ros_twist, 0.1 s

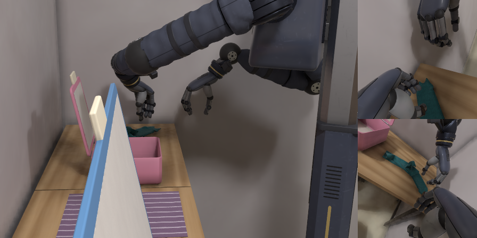R 349 -179 84, 0 -1 -100, 94 35 -1, 38, tips 15 20 124, 21 73 125, 4 73 125, -12 74 121, -28 76 109. L 519 -117 64, 0 0 -100, 13 99 0, 30, tips 15 -24 124, 21 -69 125, 4 -70 125, -12 -70 122, -27 -72 110. Base. Camera -138 1306 510, 34 -90 -28, -94 -35 1

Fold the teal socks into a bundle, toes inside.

right_twist: {linear: {x: 0.000, y: 0.000, z: 0.000}, angular: {x: 0.00, y: 0.00, z: 0.00}}
right_gripper: {position: 0.038}
right_thumb: {thumb_x: 0.000, thumb_y: 0.000, thumb_z: 0.000}
right_index: {index_x: 0.000, index_y: 0.000, index_z: 0.000}
right_middle: {middle_x: 0.000, middle_y: 0.000, middle_z: 0.000}
right_ring: {ring_x: 0.000, ring_y: 0.000, ring_z: 0.000}
right_little: {little_x: 0.000, little_y: 0.000, little_z: 0.000}
left_twist: {linear: {x: -0.014, y: -0.070, z: -0.030}, angular: {x: 0.01, y: 0.01, z: -0.15}}
left_gripper: {position: 0.031}
left_thumb: {thumb_x: 0.000, thumb_y: 0.000, thumb_z: 0.000}
left_index: {index_x: 0.000, index_y: 0.000, index_z: 0.000}
left_middle: {middle_x: 0.000, middle_y: 0.000, middle_z: 0.000}
left_ring: {ring_x: 0.000, ring_y: 0.000, ring_z: 0.000}
left_little: {little_x: 0.000, little_y: 0.000, little_z: 0.000}
cmd_vel: {linear: {x: 0.000, y: 0.000}, angular: {z: 0.00}}
